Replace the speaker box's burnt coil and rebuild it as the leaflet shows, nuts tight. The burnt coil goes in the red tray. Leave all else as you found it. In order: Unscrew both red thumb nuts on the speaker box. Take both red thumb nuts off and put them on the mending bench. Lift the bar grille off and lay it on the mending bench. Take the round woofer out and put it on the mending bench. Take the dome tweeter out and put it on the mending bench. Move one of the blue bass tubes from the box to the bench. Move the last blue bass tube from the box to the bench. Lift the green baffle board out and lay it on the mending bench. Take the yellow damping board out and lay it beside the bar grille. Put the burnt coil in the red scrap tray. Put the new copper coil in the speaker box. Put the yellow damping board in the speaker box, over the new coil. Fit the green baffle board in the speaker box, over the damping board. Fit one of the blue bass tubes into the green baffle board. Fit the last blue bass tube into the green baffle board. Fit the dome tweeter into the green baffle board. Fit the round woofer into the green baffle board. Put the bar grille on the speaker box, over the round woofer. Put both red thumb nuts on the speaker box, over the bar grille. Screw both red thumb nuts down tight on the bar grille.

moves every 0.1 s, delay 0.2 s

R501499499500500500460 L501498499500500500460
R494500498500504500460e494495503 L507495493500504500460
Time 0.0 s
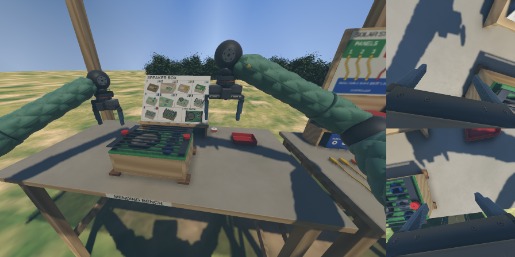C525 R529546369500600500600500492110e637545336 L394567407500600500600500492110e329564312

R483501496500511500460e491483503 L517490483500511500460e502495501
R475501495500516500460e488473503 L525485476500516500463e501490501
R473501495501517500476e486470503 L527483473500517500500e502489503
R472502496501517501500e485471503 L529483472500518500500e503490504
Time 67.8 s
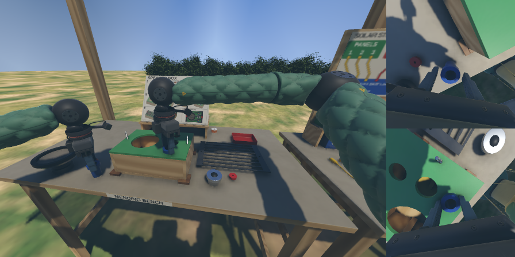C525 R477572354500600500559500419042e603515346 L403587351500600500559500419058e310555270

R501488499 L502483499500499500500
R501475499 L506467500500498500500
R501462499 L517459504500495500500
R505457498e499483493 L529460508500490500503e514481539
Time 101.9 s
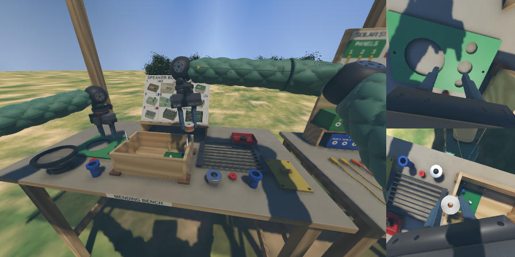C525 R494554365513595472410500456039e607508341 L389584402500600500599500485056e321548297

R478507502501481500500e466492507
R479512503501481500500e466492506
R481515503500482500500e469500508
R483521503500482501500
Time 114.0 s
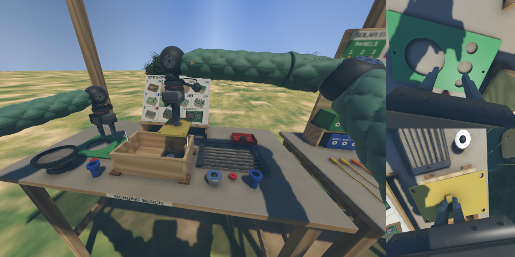C525 R482553369501600500484500401011e605507342 L389584402500600500599500485056e322548297

R499545499e496524511
R501540498e498522509
R501532498e497520508
R501526499e497518507
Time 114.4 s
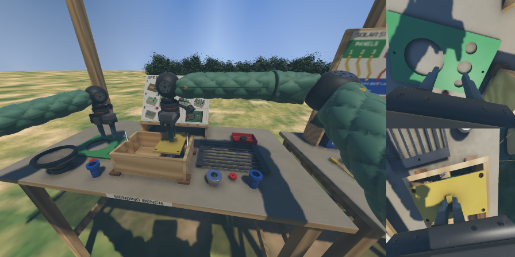C525 R479572369500600500484500401012e603516346 L390584402500600500599500485056e321548297

R501520499
R501513500
R501510500
hold
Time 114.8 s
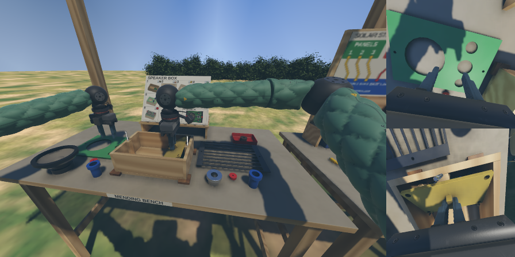C525 R479580369502600500484500401011e603519348 L389584402500600500599500485056e321548298

hold
R500495499
R500488499
R500482499
R500481498
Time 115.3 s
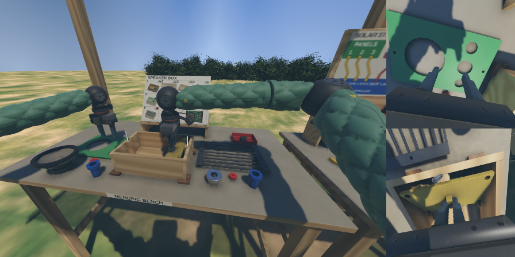C525 R479579369501600500484500401011e603519347 L389584402500600500599500485056e321548298

R498486498
R495492500
R491497501
R489501501
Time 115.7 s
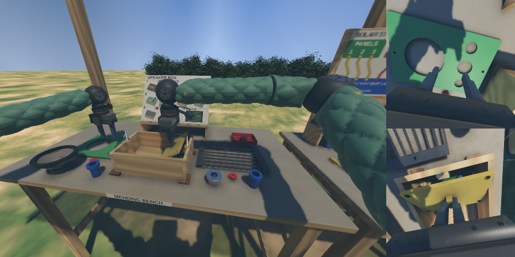C525 R478573369500600500484500401011e602517347 L389583402500600500599500485056e321548297

R491506500
R494508500
R498507499
R502506499
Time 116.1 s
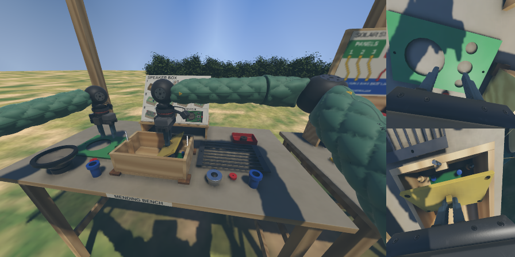C525 R474575369500600500484500401011e598518348 L390584402500600500599500485056e321548297

R505505499
R506505498
R507507498
R507509498
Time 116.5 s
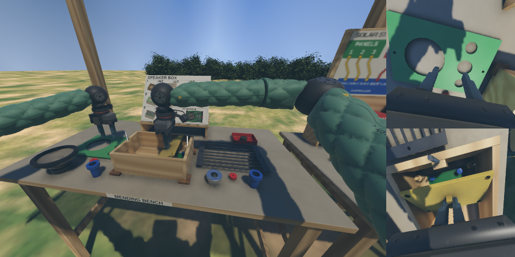C525 R474577370499600500484500401011e600519348 L390583402500600500599500485056e321548297

R506509498
R505509498e497504502
R505509499
R504508499
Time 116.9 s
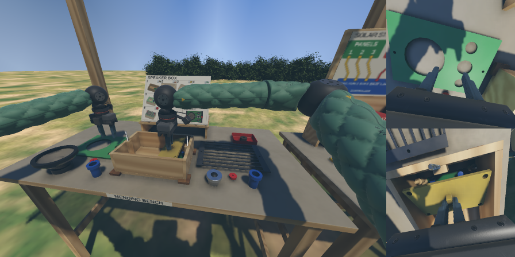C525 R476579369499600500484500401011e601520348 L389584402500600500599500485056e321548298

R503507499
R502506499
hold
hold
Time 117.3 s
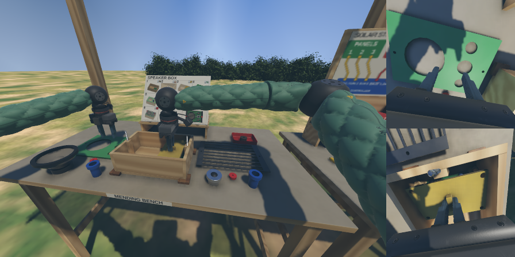C525 R477581369499600500484500401011e602521348 L389583402500600500599500485056e321548298

R501503499
hold
hold
R502504499
R502506499
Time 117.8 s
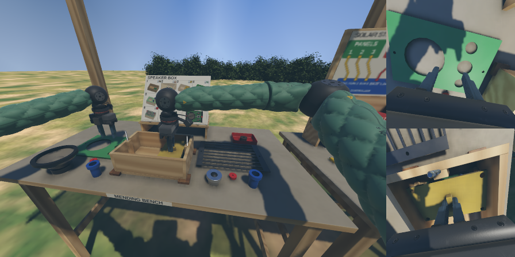C525 R477581369499600500484500401011e602521348 L389583402500600500599500485056e321548298

R502506499
R502505499
R501504499
hold
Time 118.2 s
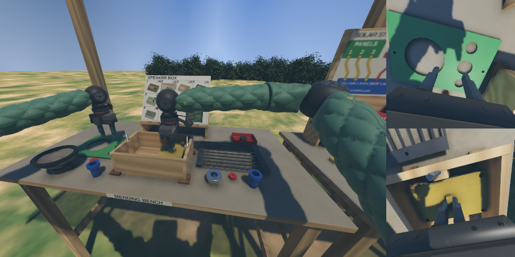C525 R477582369499600500484500401011e602521348 L389583402500600500599500485056e321548298

R501499499
R501495499
R502494498
R504494498
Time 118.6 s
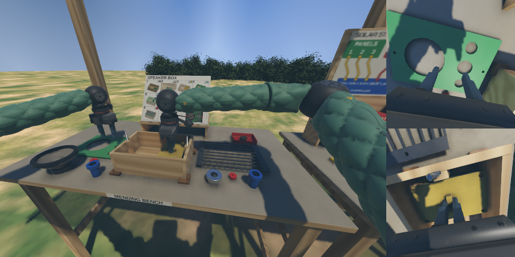C525 R477582369500600500484500401011e602521348 L389584402500600500599500485056e321548297

hold
hold
hold
hold
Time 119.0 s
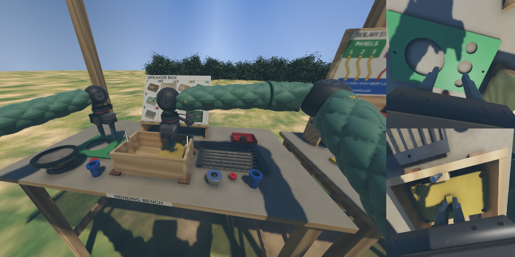C525 R478581369500600500484500401011e603520347 L389583402500600500599500485056e321548297

R502500498500500501500
R503502498501500502500
R502504499
R501505499
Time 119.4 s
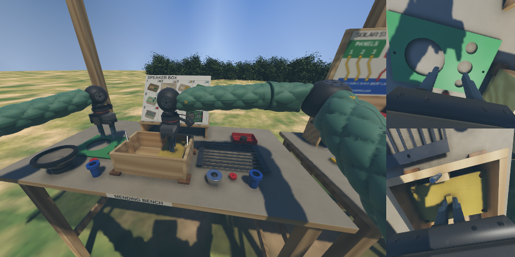C525 R479582369499600500484500401011e604521347 L389583402500600500599500485056e321548297

hold
hold
hold
hold
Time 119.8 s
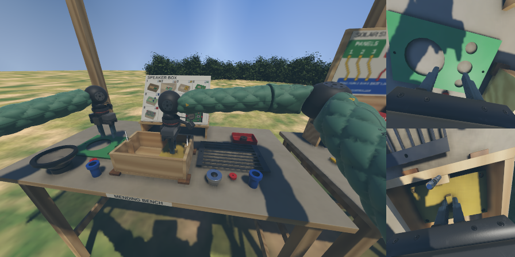C525 R479584369499600501484500401011e604522347 L389583402500600500599500485056e321548297

R501504499 L501511499
R501509499 L501525499
R501507499 L501529499
R501502499 L501524499
L501518499
